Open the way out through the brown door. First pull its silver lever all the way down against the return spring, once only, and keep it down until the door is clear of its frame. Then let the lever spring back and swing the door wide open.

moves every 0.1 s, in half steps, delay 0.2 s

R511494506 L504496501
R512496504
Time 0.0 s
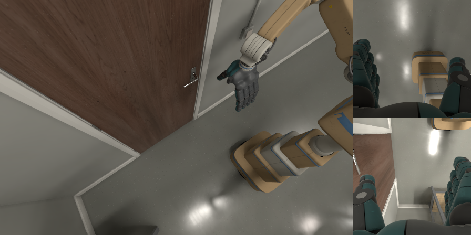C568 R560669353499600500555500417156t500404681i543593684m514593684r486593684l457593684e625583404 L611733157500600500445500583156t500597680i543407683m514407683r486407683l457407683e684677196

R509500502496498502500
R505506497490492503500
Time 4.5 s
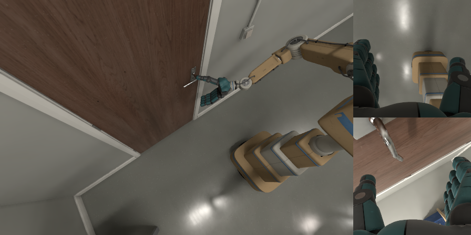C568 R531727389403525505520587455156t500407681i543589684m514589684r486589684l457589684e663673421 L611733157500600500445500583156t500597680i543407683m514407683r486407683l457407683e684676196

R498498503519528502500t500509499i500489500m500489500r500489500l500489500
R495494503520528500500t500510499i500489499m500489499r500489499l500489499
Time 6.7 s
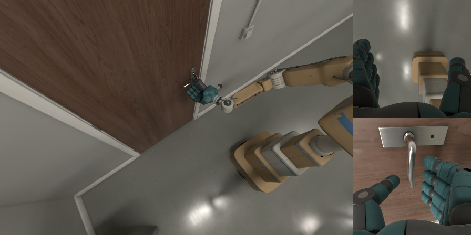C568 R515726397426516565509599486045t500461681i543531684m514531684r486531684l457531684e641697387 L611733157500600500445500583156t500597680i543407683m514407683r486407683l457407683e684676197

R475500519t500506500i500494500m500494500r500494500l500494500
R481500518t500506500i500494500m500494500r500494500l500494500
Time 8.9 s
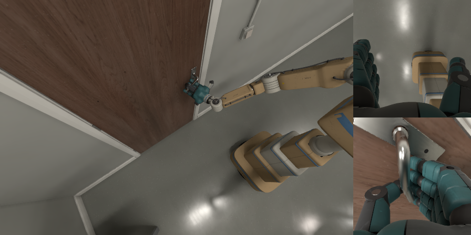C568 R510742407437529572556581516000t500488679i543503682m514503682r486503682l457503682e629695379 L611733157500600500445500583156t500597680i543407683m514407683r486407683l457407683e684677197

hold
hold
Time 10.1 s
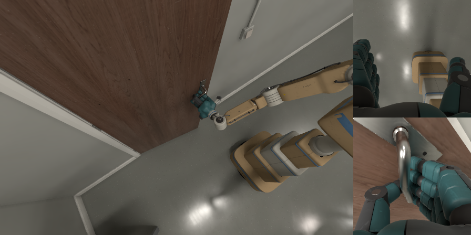C568 R524743381454529584563577508000t500488679i543503682m514503682r486503682l457503682e629701361 L611733157500600500445500583156t500597680i543407683m514407683r486407683l457407683e684677197

R503478441491508531500
R496472451490506535500
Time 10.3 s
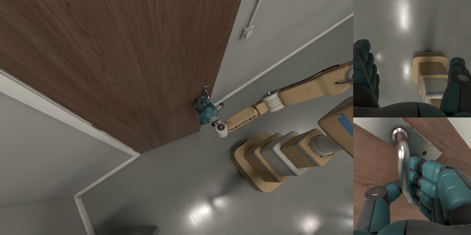C568 R526743372457529586559581502000t500488679i543503682m514503682r486503682l457503682e628702353 L611733157500600500445500583156t500597680i543407683m514407683r486407683l457407683e684677197

R496468453490506535500
R498468450491506534500
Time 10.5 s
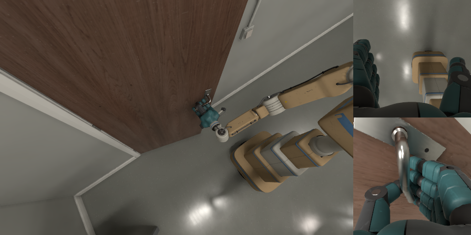C568 R526740366457527586549587497000t500488679i543503682m514503682r486503682l457503682e627702348 L611733157500600500445500583156t500597680i543407683m514407683r486407683l457407683e684677197

R501470447491506534500
R503468444491508534500
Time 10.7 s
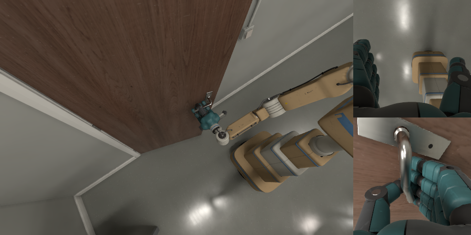C568 R525737361456525586537593492000t500488679i543503682m514503682r486503682l457503682e627701344 L611733157500600500445500583156t500597680i543407683m514407683r486407683l457407683e684677197

R506466441492510532500
R506466441495510529500t500516493
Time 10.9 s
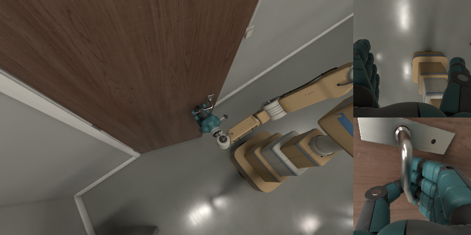C568 R525734355455522587524596488000t500489679i543503682m514503682r486503682l457503682e626701340 L611733157500600500445500583156t500597680i543407683m514407683r486407683l457407683e684677197

R506474447498508522500t500507496i500503500m500503500r500503500l500503500
R508482458497508513500t500488500i500513500m500516501r500516501l500513500
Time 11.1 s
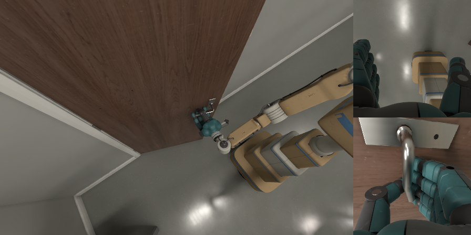C568 R525731348456519588512598484000t500489679i543503682m514503682r486503682l457503682e625699335 L611733157500600500445500583156t500597680i543407683m514407683r486407683l457407683e684677197

R506488479t500476501i500528501m500523501r500523501l500528501
Rt500477502i500527502m500527502r500527502
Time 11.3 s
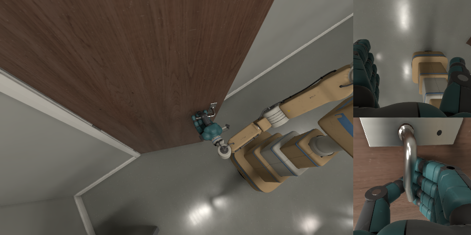C568 R526729342458517589505598483000t500489678i543505682m514505682r486505682l457505682e623697329 L611733157500600500445500583156t500597680i543407683m514407683r486407683l457407683e684677197

Rt500481502i500522501m500519501r500519501l500519501
Ri500516499
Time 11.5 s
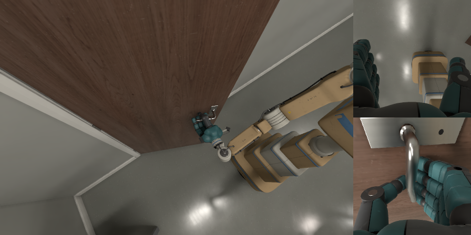C568 R526728340459517590503598482016t500478679i543520683m514520683r486520683l457520683e622696326 L611733157500600500445500583156t500597680i543407683m514407683r486407683l457407683e684677197

R503496505502500501500t500492501i500507500
R504494501t500494501i500502500
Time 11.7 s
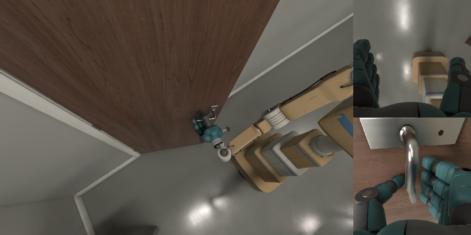C568 R526728341459517590503598482038t500469680i543532684m514532684r486532684l457532684e622696326 L611733157500600500445500583156t500597680i543407683m514407683r486407683l457407683e685677197

R516494487505494504500t500497500i500499500
R529494469511488509500
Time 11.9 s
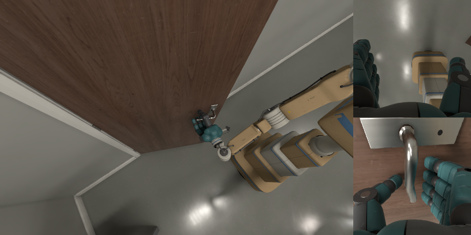C568 R526728341459517590503598483044t500465680i543534684m514534684r486534684l457534684e622696326 L611733157500600500445500583156t500597680i543407683m514407683r486407683l457407683e684677197

R548500461514482514500
R562500457518478516500
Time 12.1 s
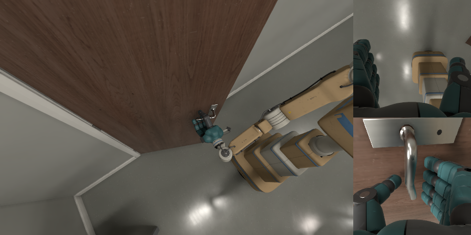C568 R527728340457515589502599484045t500463681i543534684m514534684r486534684l457534684e623697326 L611733157500600500445500583156t500597680i543407683m514407683r486407683l457407683e684677197

R578504462522476517500
R588508472524476519500
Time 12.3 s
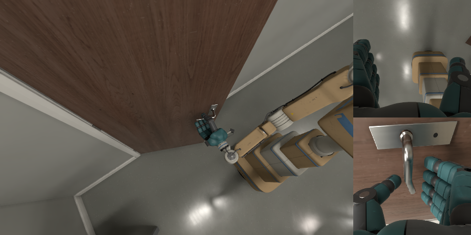C568 R533728335449507586497599490045t500463681i543534684m514534684r486534684l457534684e630701326 L611733157500600500445500583156t500597680i543407683m514407683r486407683l457407683e684677197

R593510489524474519500
R596510504524474519500t500502500i500499500m500499500r500499500l500499500
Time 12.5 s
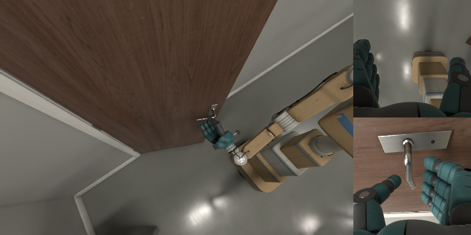C568 R541729330442496581491600498045t500463680i543534684m514534684r486534684l457534684e641706326 L611733157500600500445500583156t500597680i543407683m514407683r486407683l457407683e684677197

R595506524525474517500t500503500
R590500540525474517500t500501500
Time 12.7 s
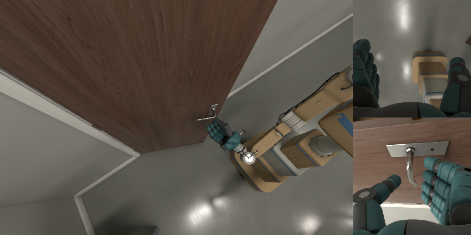C568 R551730329434486574484599504045t500463680i543534684m514534684r486534684l457534684e654711328 L611733157500600500445500583156t500597680i543407683m514407683r486407683l457407683e684677197

R588494556525474517500t500502500i500499500m500499500r500499500l500499500
R580486570525474517500t500508498i500496499m500496499r500496499l500496499
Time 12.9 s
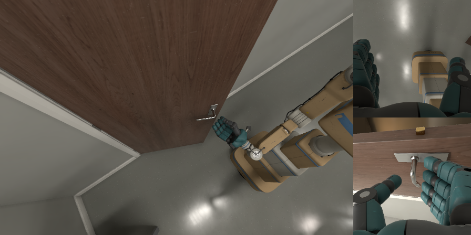C568 R561730332429476566477597511043t500464680i543533684m514533684r486533684l457533684e668714333 L611733157500600500445500583156t500597680i543407683m514407683r486407683l457407683e684677197

R568478582525472517500t500504500i500496500m500496500r500496500l500496500
R558470591524470514500t500505500i500495500m500495500r500495500l500495500
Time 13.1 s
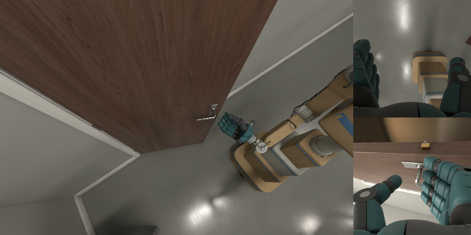C568 R568730337425468559472595515043t500464680i543533684m514533684r486533684l457533684e681715340 L611733157500600500445500583156t500597680i543407683m514407683r486407683l457407683e684676197

R545462599523472513500t500504500i500496500m500496500r500496500l500496500
R529456602521472512500t500504500i500496500m500496500r500496500l500496500
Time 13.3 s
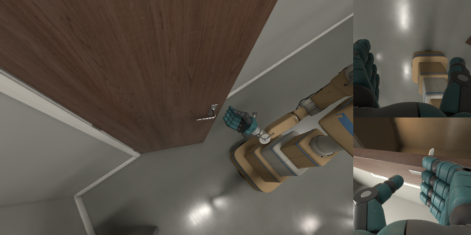C568 R577726348421457544462590520036t500468680i543530683m514530683r486530683l457530683e691714351 L611733157500600500445500583156t500597680i543407683m514407683r486407683l457407683e684676197

R509450599520472510500t500504500i500496500m500496500r500496500l500496500
R493444596519472508500t500504500i500496500m500496500r500496500l500496500
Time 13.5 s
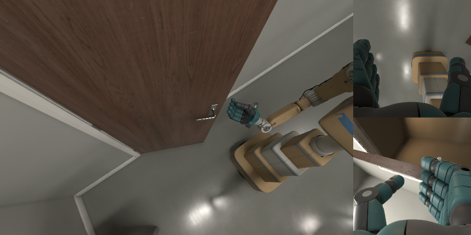C568 R581722359419451532456587523032t500470680i543527683m514527683r486527683l457527683e698711364 L611733157500600500445500583156t500597680i543407683m514407683r486407683l457407683e684676197

R475440590519474508500t500504500i500496500m500496500r500496500l500496500
R461436582518474506500t500504500i500496500m500496500r500496500l500496500
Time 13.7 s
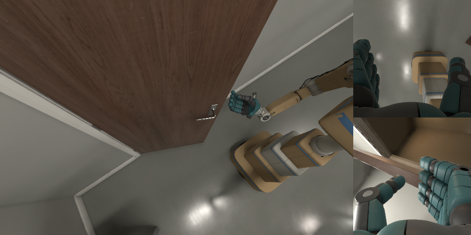C568 R582718367418447521452584524029t500471680i543526683m514526683r486526683l457526683e699706379 L611733157500600500445500583156t500597680i543407683m514407683r486407683l457407683e684676197

R447432568516476505500t500504500i500496500m500496500r500496500l500496500
R435432553515478504500t500500501i500501500m500501500r500501500l500501500
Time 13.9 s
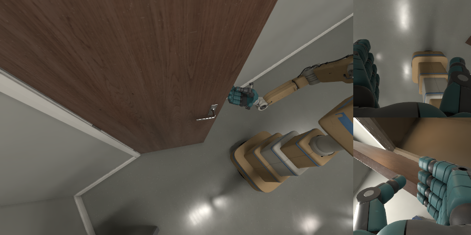C568 R577710379418443505446580525023t500474680i543523683m514523683r486523683l457523683e696699394 L611733157500600500445500583156t500597680i543407683m514407683r486407683l457407683e684676197

R428430540513480503500t500506498i500498499m500498499r500498499l500498499
R422430528512480504500t500502500i500498500m500498500r500498500l500498500
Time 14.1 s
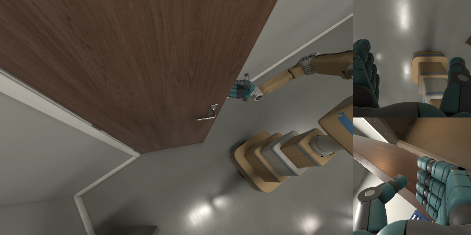C568 R571703386419442493442578524019t500476680i543521683m514521683r486521683l457521683e689691406 L611733157500600500445500583156t500597680i543407683m514407683r486407683l457407683e684676197

R416430516510482503500t500506499
R415428504512484501500t500510496i500496499m500496499r500496499l500496499
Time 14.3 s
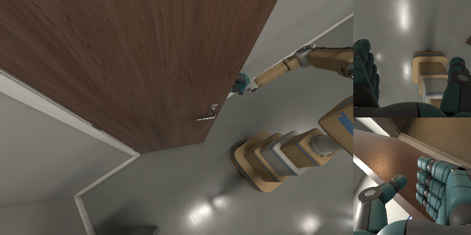C568 R562696390421442482439576523018t500477680i543521683m514521683r486521683l457521683e681683415 L611733157500600500445500583156t500597680i543407683m514407683r486407683l457407683e684676196

R418430491510484500500t500499500i500501500m500501500r500501500l500501500
R420430483510486500500t500503499i500499500m500499500r500499500l500499500
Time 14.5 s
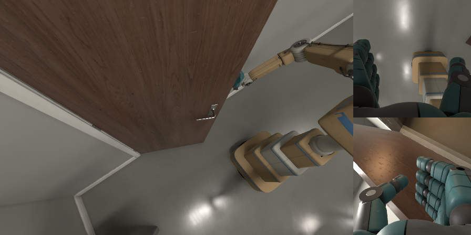C568 R555690391422442475437575522015t500478680i543519683m514519683r486519683l457519683e671677419 L611733157500600500445500583156t500597680i543407683m514407683r486407683l457407683e684676196

R422432469508488499500t500496502i500501501m500501501r500501501l500501501
R428436459506488499500t500499501
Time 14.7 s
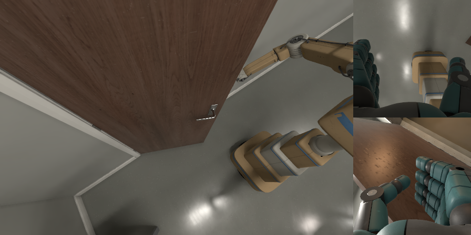C568 R543681389425443465435573521011t500482678i543518683m514518683r486518683l457518683e663672422 L611733157500600500445500583156t500597680i543407683m514407683r486407683l457407683e684676196

R443446453506490499500t500503500i500499500m500499500r500499500l500499500
R459458455503494500500t500498501i500500501m500500501r500500501l500500501
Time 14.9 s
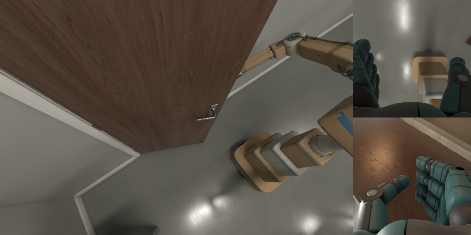C568 R534674385427445460434573520012t500481679i543519683m514519683r486519683l457519683e655668422 L611733157500600500445500583156t500597680i543407683m514407683r486407683l457407683e684676196

R479474471500496500500t500497501i500500501m500500501r500500501l500500501
R496488489i500501500m500501500r500501500l500501500
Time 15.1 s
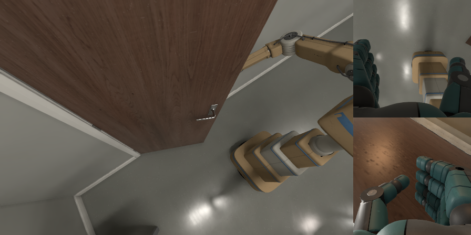C568 R528669380429446456433572519011t500481679i543519683m514519683r486519683l457519683e650666421 L611733157500600500445500583156t500597680i543407683m514407683r486407683l457407683e684676196

hold
hold
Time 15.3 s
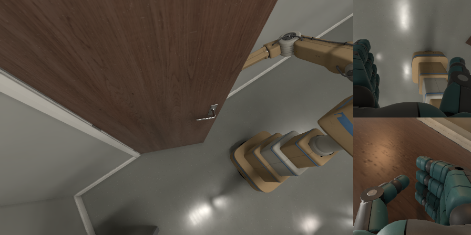C568 R526667378429446455433572517013t500480680i543519684m514519684r486519684l457519684e647665420 L611733157500600500445500583156t500597680i543407683m514407683r486407683l457407683e684676196

R496488482
R488482460500498500500
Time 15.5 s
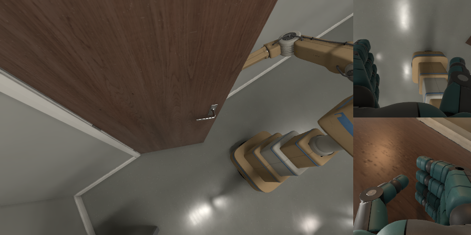C568 R526667378429446455433572518015t500479680i543519684m514519684r486519684l457519684e647665420 L611733157500600500445500583156t500597680i543407683m514407683r486407683l457407683e684676196

R488482445500496500500i500499500m500499500r500499500l500499500
R491482437500494500500
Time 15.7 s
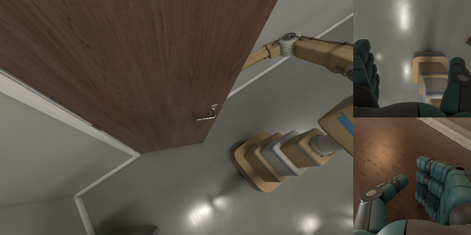C568 R525667376429446455433572518015t500479680i543519683m514519683r486519683l457519683e646666420 L611733157500600500445500583156t500597680i543407683m514407683r486407683l457407683e684676196

R496478415499494502500
R497480401497496500500
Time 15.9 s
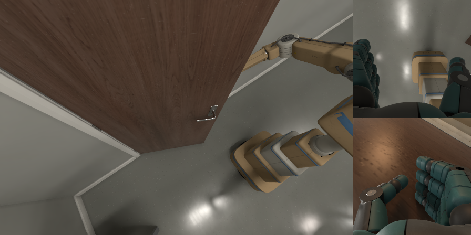C568 R523666370430446454433573516015t500478680i543519683m514519683r486519683l457519683e645667419 L611733158500600500445501583156t500597680i543407683m514407683r486407683l457407683e684676196

R498480392494498501500
R497480391494498501500
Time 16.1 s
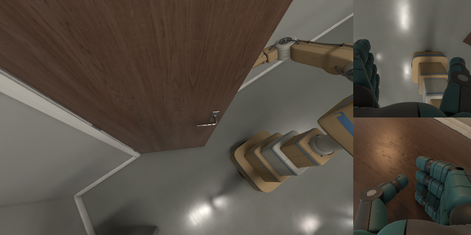C568 R522664360431445453433572515014t500478680i543518683m514518683r486518683l457518683e643670417 L611733157500600500445501583156t500597680i543407683m514407683r486407683l457407683e684676196

R497484391494500498500
R494486394494502498500
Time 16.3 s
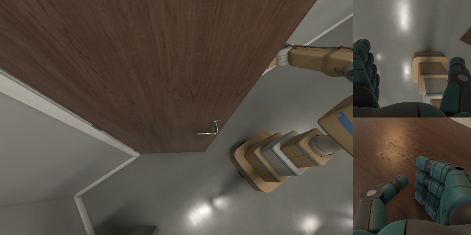C568 R521662348431444454432572513014t500478680i543518683m514518683r486518683l457518683e642675412 L611733157500600500445500583156t500597680i543407683m514407683r486407683l457407683e684676196

R493486395494502498500
R490484393492502497500
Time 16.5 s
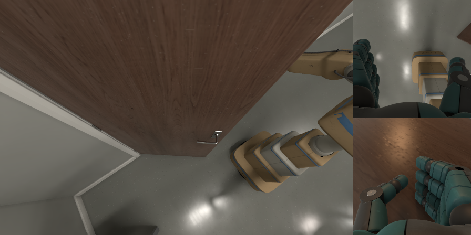C568 R521661339431443455433573512014t500478680i543518683m514518683r486518683l457518683e640682405 L611733157500600500445500583156t500597680i543407683m514407683r486407683l457407683e684676196

R488484392494504495500
R486484392494504495500l500501500
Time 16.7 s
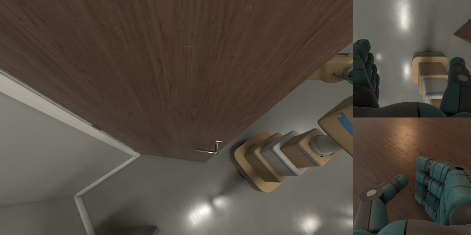C568 R519660324430442458433574510014t500478680i543518683m514518683r486518683l457518683e639689397 L611733157500600500445500583156t500597680i543407683m514407683r486407683l457407683e684677197

R480484393493504492500
R477484393493504492500
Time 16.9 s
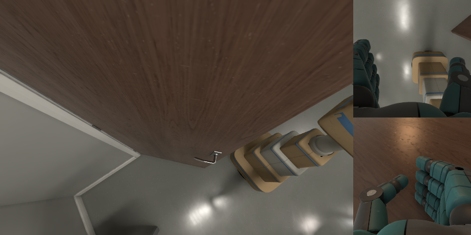C568 R518659315429442461434575509014t500478680i543518683m514518683r486518683l457518683e637696386 L611733157500600500445501583156t500597680i543407683m514407683r486407683l457407683e684677197

R475484396493504492500
R471486398495504491500
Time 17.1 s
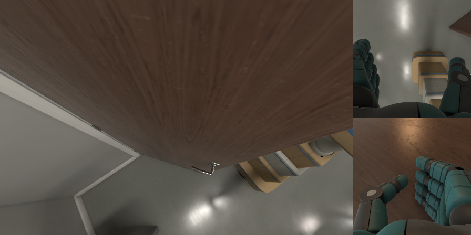C568 R515657300426443464437577508014t500478680i543518683m514518683r486518683l457518683e634700373 L611733157500600500445500583156t500597680i543407683m514407683r486407683l457407683e684677197

R467484400496504489500
R463484402496504489500
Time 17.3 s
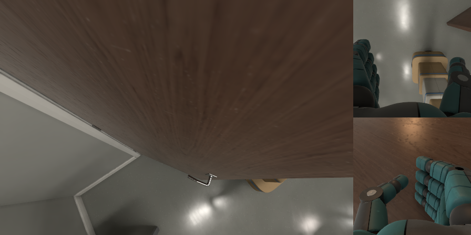C568 R512657291424444467438579507014t500478680i543518683m514518683r486518683l457518683e631702361 L611733157500600500445500583156t500597680i543407683m514407683r486407683l457407683e684677197

R460484405497502488500
R459484409498502486500
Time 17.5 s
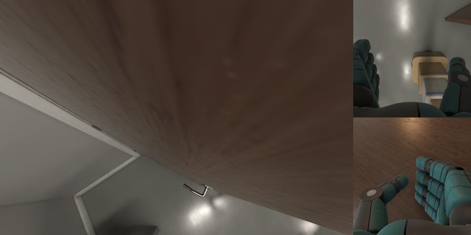C568 R507655277421446470442581506014t500478680i543518683m514518683r486518683l457518683e628702349 L611733157500600500445500583156t500597680i543407683m514407683r486407683l457407683e684677197

R459484417498502486500
R459486422498502486500
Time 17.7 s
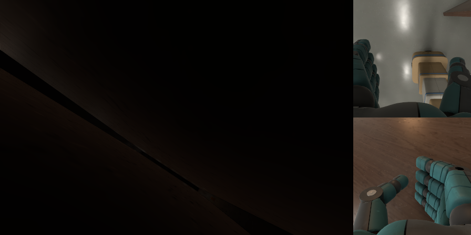C568 R502653266419449471446584506014t500478680i543518683m514518683r486518683l457518683e624699338 L611733157500600500445500583156t500597680i543407683m514407683r486407683l457407683e684677197

R460484428500502484500
R459484435502500484500
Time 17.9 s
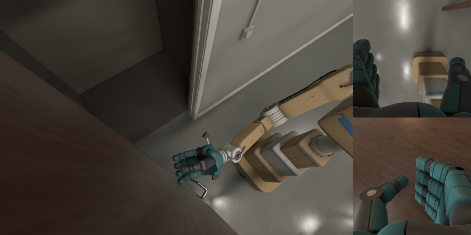C568 R497652256416453472450586506014t500478680i543518683m514518683r486518683l457518683e620695329 L611733157500600500445500583156t500597680i543407683m514407683r486407683l457407683e684677197

R460486441502500484500
R461488446504500482500
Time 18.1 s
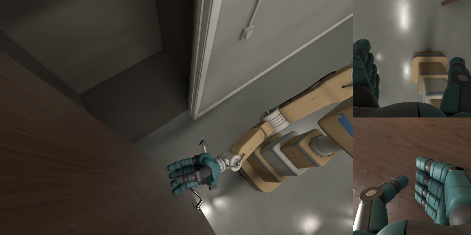C568 R492651248414457472454589506014t500478680i543518683m514518683r486518683l457518683e616689320 L611733157500600500445500583156t500597680i543407683m514407683r486407683l457407683e685677197

R463486450504500482500
R465486454504500482500
